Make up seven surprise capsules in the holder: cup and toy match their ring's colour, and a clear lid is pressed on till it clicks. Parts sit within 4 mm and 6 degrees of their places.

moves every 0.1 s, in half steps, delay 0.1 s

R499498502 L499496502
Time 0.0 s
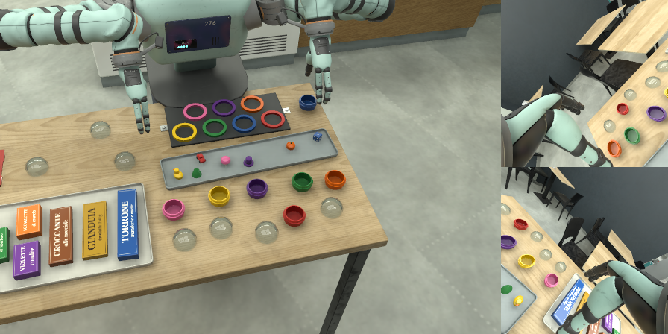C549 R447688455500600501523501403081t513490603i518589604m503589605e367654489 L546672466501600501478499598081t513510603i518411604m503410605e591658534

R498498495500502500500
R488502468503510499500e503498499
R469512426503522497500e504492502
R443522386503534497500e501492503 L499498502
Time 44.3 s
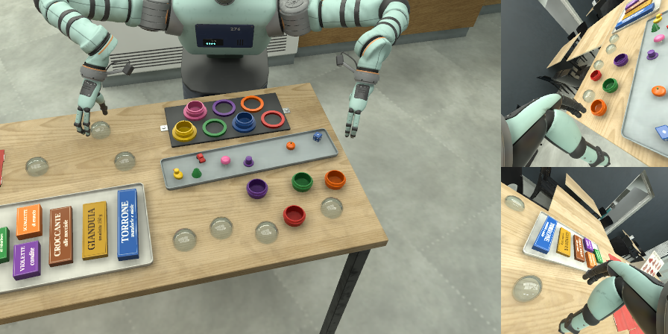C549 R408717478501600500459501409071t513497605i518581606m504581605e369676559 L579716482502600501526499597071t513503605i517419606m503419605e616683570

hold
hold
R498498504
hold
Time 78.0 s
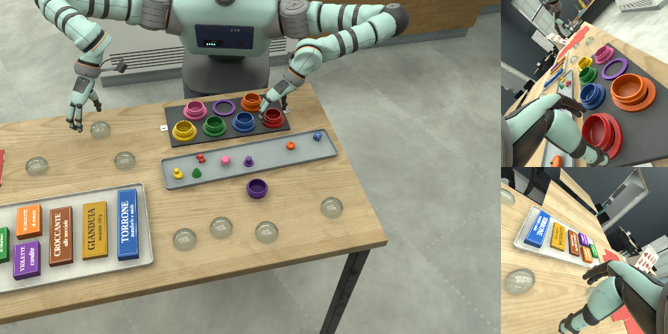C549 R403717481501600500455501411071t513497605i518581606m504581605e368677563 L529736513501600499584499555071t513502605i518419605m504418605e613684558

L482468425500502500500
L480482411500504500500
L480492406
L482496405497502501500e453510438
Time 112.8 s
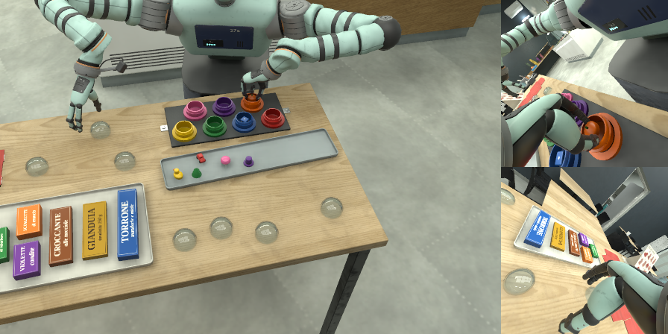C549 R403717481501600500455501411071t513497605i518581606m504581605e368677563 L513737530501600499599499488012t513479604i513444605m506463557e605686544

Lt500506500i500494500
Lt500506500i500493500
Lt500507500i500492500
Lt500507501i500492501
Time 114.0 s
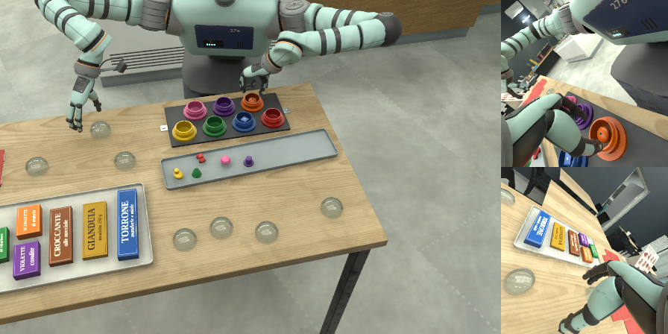C549 R403717481501600500455501411071t513497605i518581606m504581605e368677563 L513732530501600499599499488023t513486605i513436605m506463559e606684545

L499496502
hold
hold
Lm500500501
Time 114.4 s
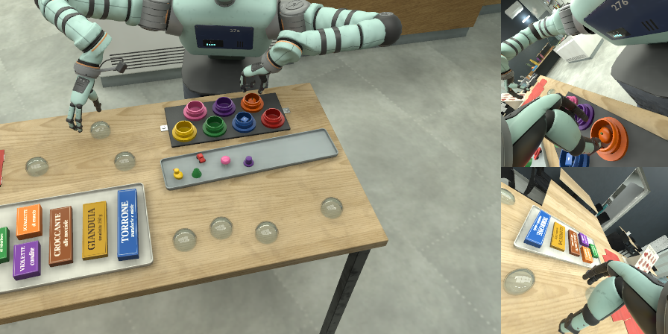C549 R403717481501600500455501411071t513497605i518581606m504581605e368677563 L513731530501600499599499488021t513484605i513438605m506463562e605684545

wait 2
L502490496t500499500i500501500
L501484487
L498482469498498499500
L499482447
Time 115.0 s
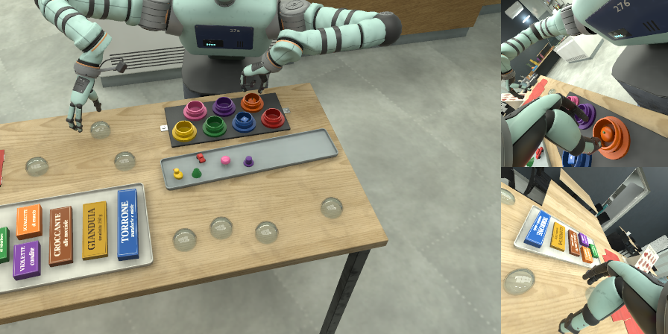C549 R403717481501600500455501411071t513497605i518581606m504581605e368677563 L513730529501600499599499488020t513483605i513438605m506463562e605683545

L497486427499496502500
L495492411e474510465
L495496402500496500500e465506461
L496496398498494499500
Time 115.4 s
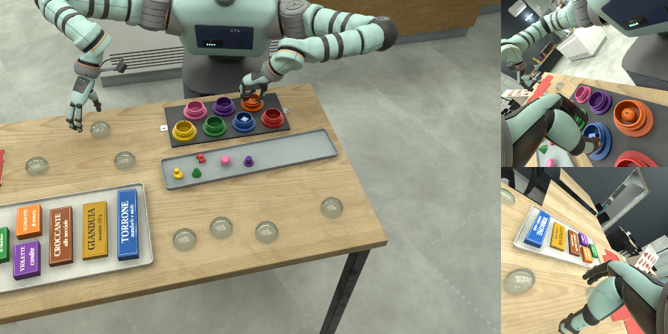C549 R403717481501600500455501411071t513497605i518581606m504581605e368677563 L512727513500600499599500490020t513483605i513438605m506463562e601685539

L494496397
L494496397498496499500
L496500403498494499500
L497506411497494501500
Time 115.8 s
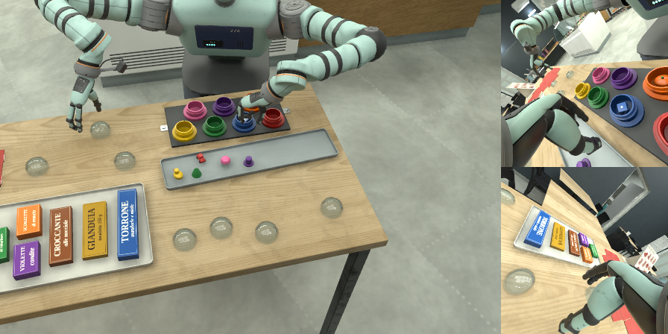C549 R403717481501600500455501411071t513497605i518581606m504581605e368677563 L511727489501600500600499493020t513483605i513438605m506463562e591687530

L499512428496496500500
L499518447e464512478
L500518470498498499500e474510484
L501512487
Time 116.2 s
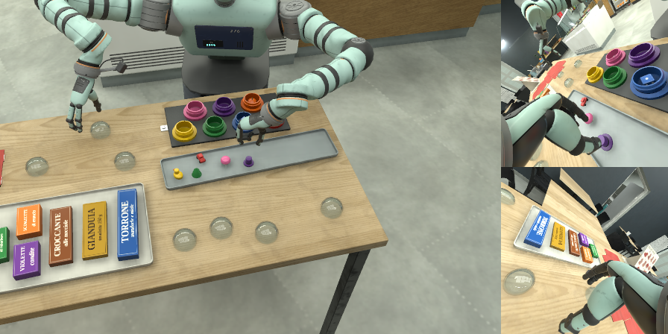C549 R403717481501600500455501411071t513497605i518581606m504581605e368677563 L511729474500600499600499495020t513483605i513438605m506463562e582691524

L502506496
L502500501497498501500
hold
hold
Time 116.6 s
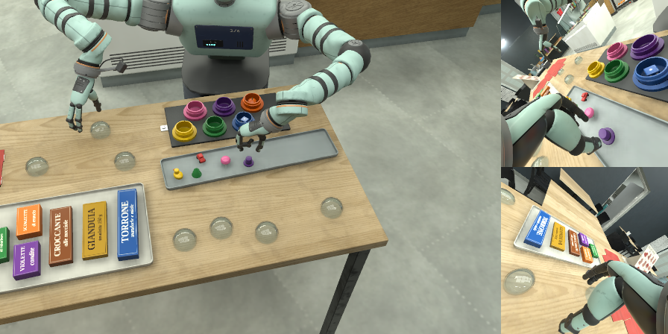C549 R403717481501600500455501411071t513497605i518581606m504581605e368677563 L511732470501600499600499496020t513483605i513438605m506463562e582692523

L501498503
hold
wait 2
L500504504
L500514504
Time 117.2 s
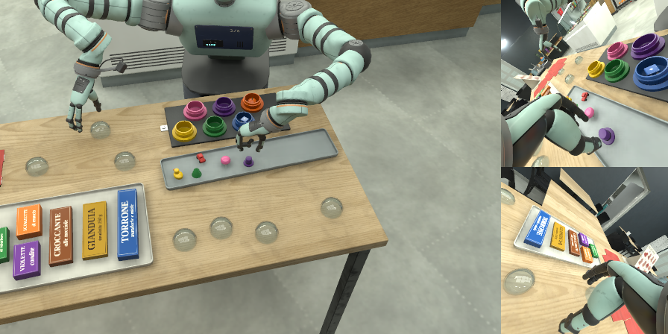C549 R403717481501600500455501411071t513497605i518581606m504581605e368677563 L511732470500600498600500497020t513483605i513438605m506463562e582692523

L501526503
L501532503
L501528503
L501520503
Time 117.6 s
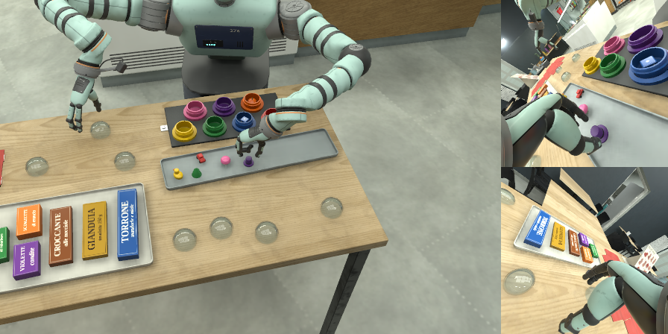C549 R403717481501600500455501411071t513497605i518581606m504581605e368677563 L510738471500600498600499497020t513483605i513438605m506463562e582695523

L501514503
L501508503
hold
hold
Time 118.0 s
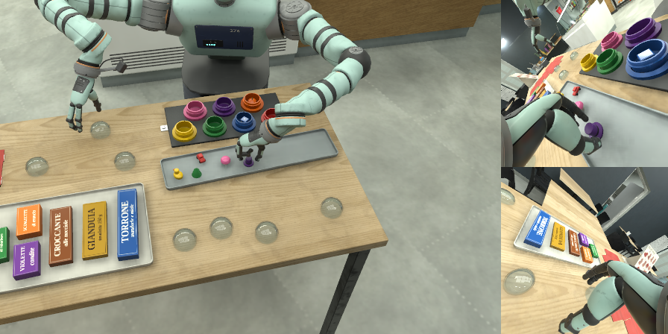C549 R403717481501600500455501411071t513497605i518581606m504581605e368677563 L510742471500600498600500497020t513483605i513438605m506463562e583697523

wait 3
L499498502t500495500i500505500
L499498502501500498500
L499498502t500495500i500505500
Lt500495500i500505500
Lt500495500i500505500
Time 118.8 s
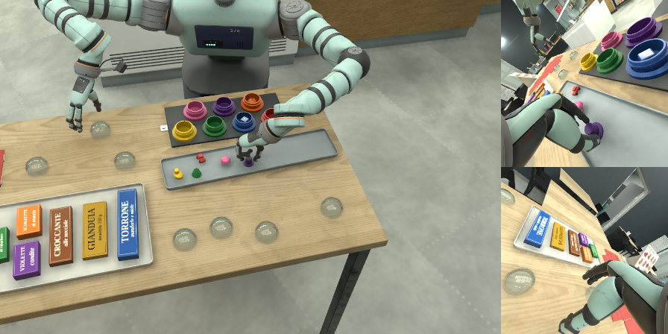C549 R403717481501600500455501411071t513497605i518581606m504581605e368677563 L510742471501600499600499497014t513479605i513443606m506463562e582697522

Lt500495500i500506500
Lt499495500i500506500
Lt500497499i500504499
Lt501495498i501505498m500500498
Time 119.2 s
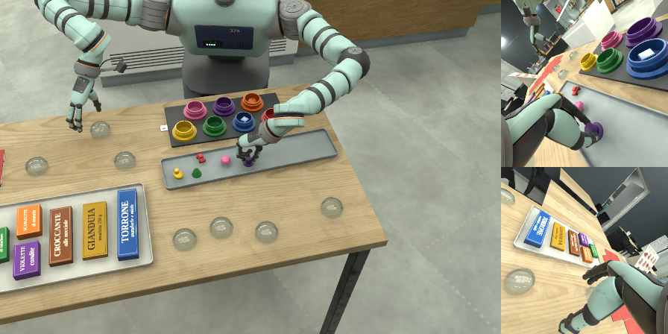C549 R403717481501600500455501411071t513497605i518581606m504581605e368677563 L510742471501600499600499497007t513475605i513447606m506463562e582697522

Lt501495498m500500497
Lt500492498i501507498
L501494503m500500497
L501488503
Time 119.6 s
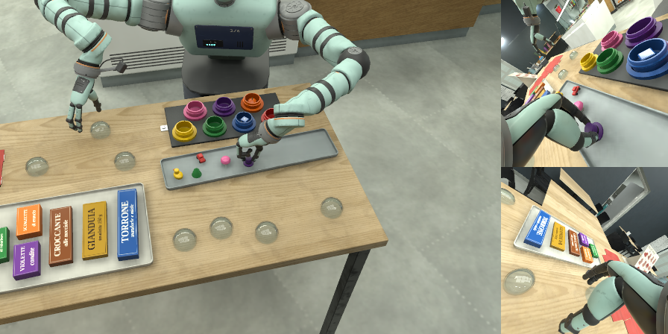C549 R403717481501600500455501411071t513497605i518581606m504581605e368677563 L510742471501600499600499497006t513474604i513448605m506463560e582697522

L501480503
L499466506m500500498
L497454518
L488454543e510472511
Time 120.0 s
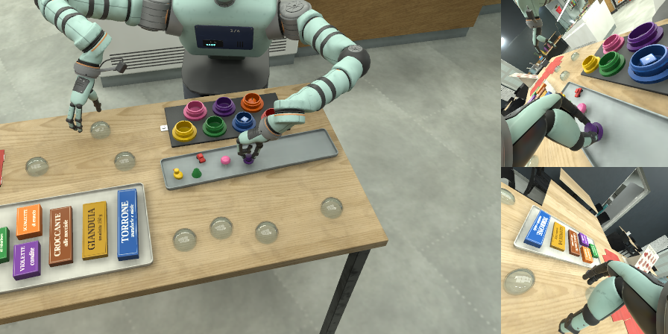C549 R403717481501600500455501411071t513497605i518581606m504581605e368677563 L510738471501600498600499497006t513474605i513448606m506463558e582695523

L480460566e519470517
L473472582e519474517
L471484592
L469494596
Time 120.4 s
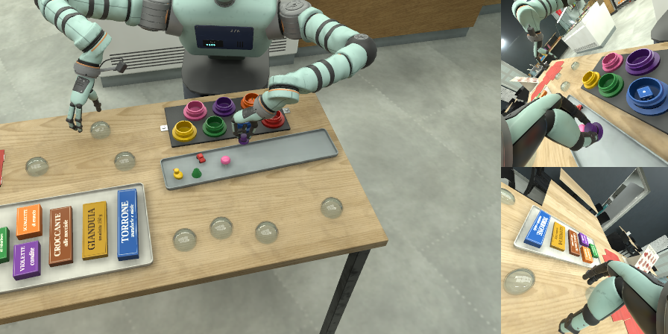C549 R403717481501600500455501411071t513497605i518581606m504581605e368677563 L506730484501600498600499497006t513474605i513448606m506463557e586688526

L468496595
L469498596
L471500597e499480506
L472500590e494478504
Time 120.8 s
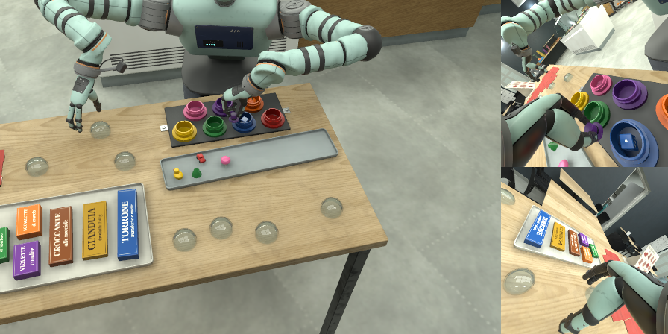C549 R403717481501600500455501411071t513497605i518581606m504581605e368677563 L498730504502600498600498497006t513474605i513448606m506463557e589684529

L476498581
L480502566
L485506550
L492508529
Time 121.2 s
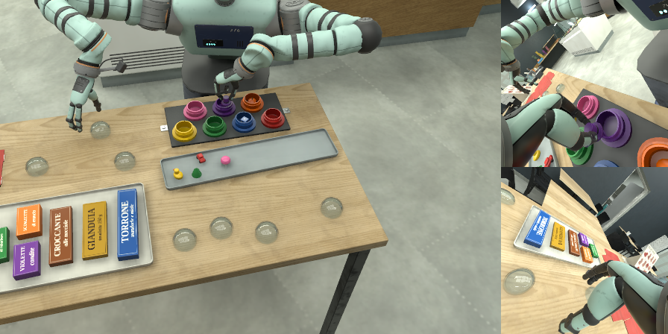C549 R403717481501600500455501411071t513497605i518581606m504581605e368677563 L493730522502600498600498497006t513474605i513448606m506463557e587679530

L497510512
L500506504
hold
hold
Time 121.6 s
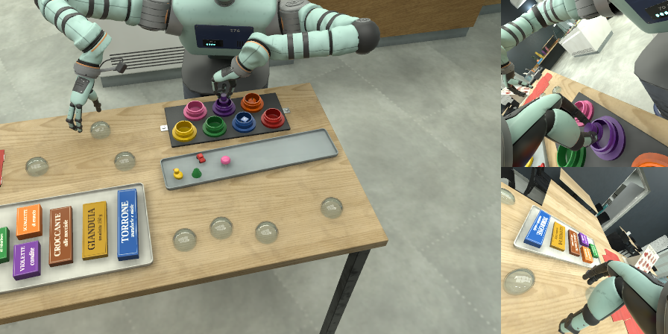C549 R403717481501600500455501411071t513497605i518581606m504581605e368677563 L491733525501600498600499497006t513474605i513448606m506463557e586679529

hold
hold
L501504503
L499510502
L499514502
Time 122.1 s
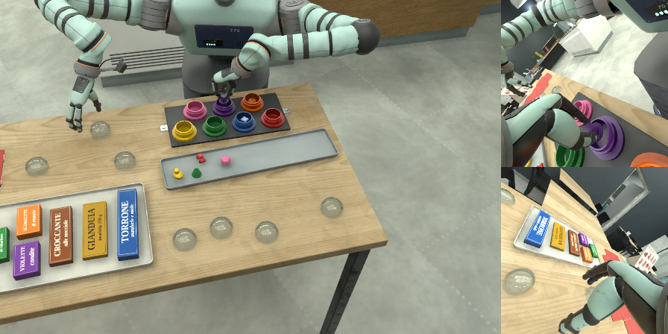C549 R403717481501600500455501411071t513497605i518581606m504581605e368677563 L491734525501600499600499497006t513474605i513448606m506463557e586680529

L501518503499500502500
L501516503
L501512503
L501508503
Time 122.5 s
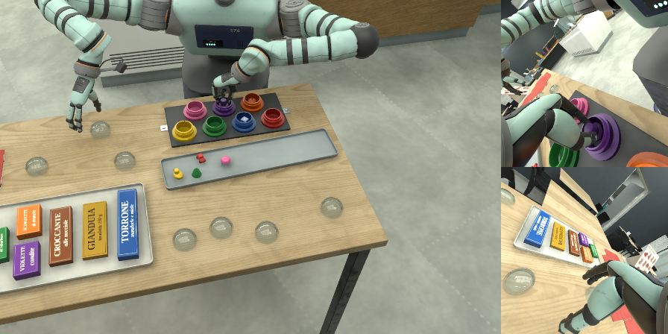C549 R403717481501600500455501411071t513497605i518581606m504581605e368677563 L491738525501600499600499497006t512474605i513448606m506463557e586682528

hold
hold
L501498503
Lt501493499
hold
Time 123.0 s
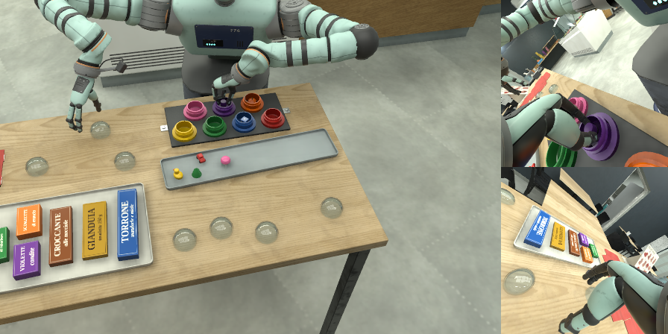C549 R403717481501600500455501411071t513497605i518581606m504581605e368677563 L491739525501600498600499497006t512474605i513448606m506463557e586683528

Lt501495499i501506499
Lt500498499i500502499
Lt500500499i500499500
Lt500501500
